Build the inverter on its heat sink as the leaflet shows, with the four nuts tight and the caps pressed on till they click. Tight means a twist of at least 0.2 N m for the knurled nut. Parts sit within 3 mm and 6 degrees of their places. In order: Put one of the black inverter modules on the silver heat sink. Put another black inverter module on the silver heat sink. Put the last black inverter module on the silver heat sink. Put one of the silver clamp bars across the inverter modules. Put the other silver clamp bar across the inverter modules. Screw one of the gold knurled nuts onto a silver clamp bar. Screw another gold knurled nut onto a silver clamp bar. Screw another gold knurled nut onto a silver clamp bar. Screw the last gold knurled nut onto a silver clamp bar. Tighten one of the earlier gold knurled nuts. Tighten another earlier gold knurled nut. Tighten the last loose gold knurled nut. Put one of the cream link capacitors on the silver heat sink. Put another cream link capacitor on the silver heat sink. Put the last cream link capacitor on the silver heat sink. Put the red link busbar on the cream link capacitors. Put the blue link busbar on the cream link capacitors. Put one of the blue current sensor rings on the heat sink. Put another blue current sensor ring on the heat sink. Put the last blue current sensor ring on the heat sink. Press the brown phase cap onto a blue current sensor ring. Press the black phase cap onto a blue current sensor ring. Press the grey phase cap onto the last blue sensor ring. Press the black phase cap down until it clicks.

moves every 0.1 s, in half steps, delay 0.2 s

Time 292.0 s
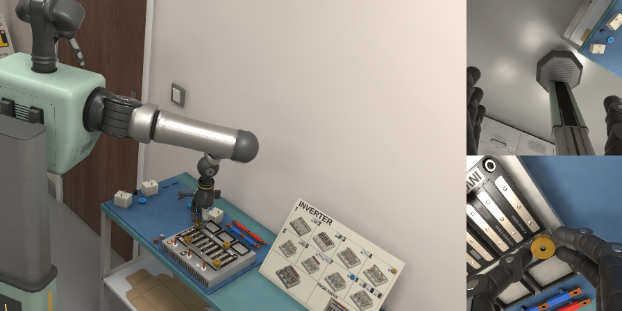C529 R508784636500600499475501597021t500480645i523519646m500519646r477599632e528671577 L368670701499600500594500467126t500576645i523426647m500426647r477426647e300598671

Rt500499500i500496500m500496500
Ri500496500m500501500
Rt500499500i500496501
Ri500496501
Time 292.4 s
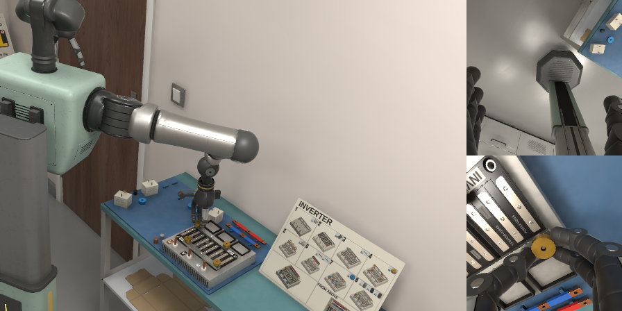C529 R508784636500600500475500597018t500480645i523514646m500517647r477599632e528671577 L368670701499600500594500467126t500576645i523426647m500426647r477426647e300598671

Rt500501500i500499500
Rt500510496i500494497m500493498r500502498
Rt500516493i500489494m500488496r500498501
Rt500512495i500492496m500491497r500495504
R496498497500508500500t500515494i500489495m500490496r500495504
R496498497502526500500t500517493i500487494m500488495r500496503
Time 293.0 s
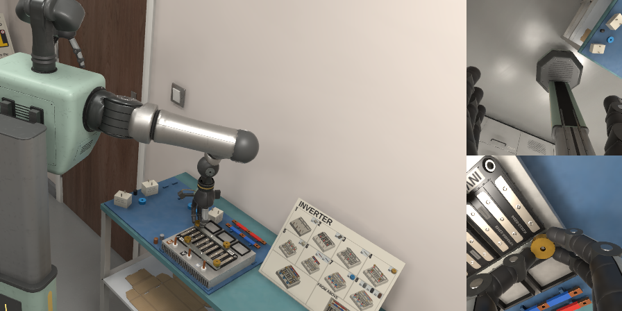C529 R509784636500600500475500597014t500483644i523511646m500515646r477596635e528671577 L368670701499600500594500467126t500576645i523426647m500426647r477426647e300598671

R497496495502536500500
R497496495500540498500t500516493i500488495r500498502
R497498495498540498500
R496496497500540500500
